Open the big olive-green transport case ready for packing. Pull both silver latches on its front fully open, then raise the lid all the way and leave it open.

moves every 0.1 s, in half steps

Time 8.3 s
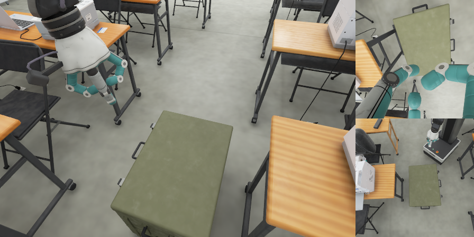C547 R460570332521598495456514588010t500500647i517509609m483509608e430510317

R459488525494496477500
R457484526494496477500
R455482526494496477500
R455478526493496475500
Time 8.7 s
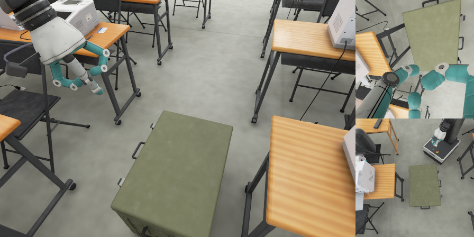C547 R453568337535593492456524587010t500500647i517509609m483509608e414510323

R456478528493496475500
R458476529493496475500
R458472529493496475500
R458470529493496475500
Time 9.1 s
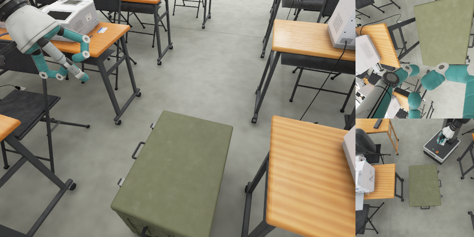C547 R443562343553584488460537584010t500500647i517509609m483509608e399510329

R458470527493496475500
R459470527494498477500
R461470525494498479500
R463472524494496479500
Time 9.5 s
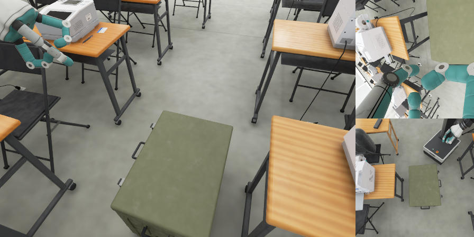C547 R435555349566573486465547581010t500500647i517509609m483509608e385510335

R468472521495496481500
R478480512497498488500
R489490505
hold
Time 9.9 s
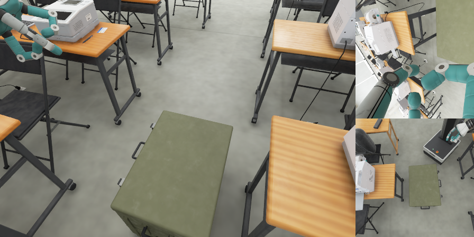C547 R430551352573567485468552579010t500500647i517509609m483509608e378510337

hold
hold
R502504499
R502510499e500512500
R500518500e498520501
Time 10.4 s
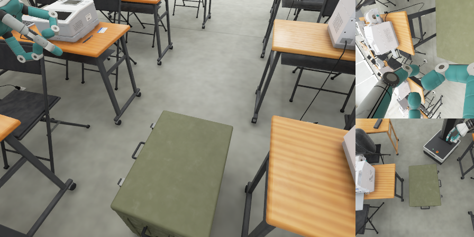C547 R430552352573567485468552579010t500500647i517509609m483509608e378511337

R500524500e498526501
R500530500e498532501
R500538500e500538500
R500544500e500542500
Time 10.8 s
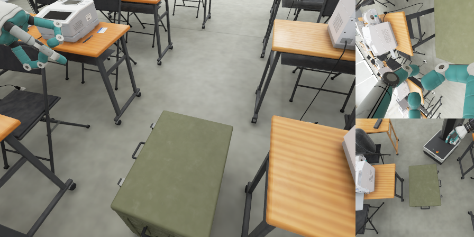C547 R430558352573567485468552579010t500500647i517509609m483509608e378517337

R500550500e502546499
R500556500e504546499
R500556500499500498500e504546499
R500554500e502546499
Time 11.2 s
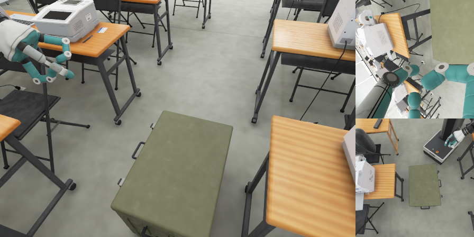C547 R430569352572568486467552579010t500500647i517509609m483509608e378527337

R500552500e500546500
R500554500e502546499
R500556500e502546499
R500554500e502546499
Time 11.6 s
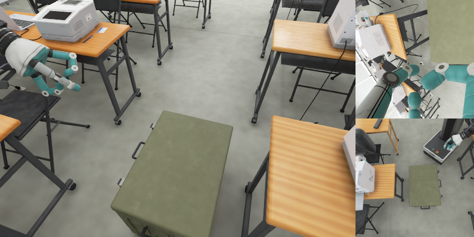C547 R430579352572568486467552579010t500500647i517509609m483509608e378537337

R500554500e500546500
R500552500e500546500
R500554500e501546498
R500554500e501546498
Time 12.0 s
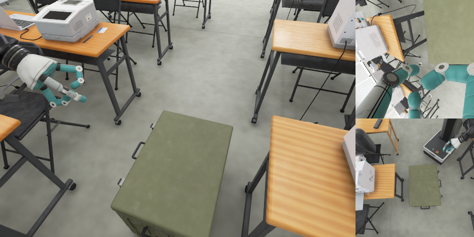C547 R430589352572568486467552579010t500500647i517509609m483509608e378547337

R500554500e501546498
R500554500e501546498
R500552500e499546498
R500552500e499546498
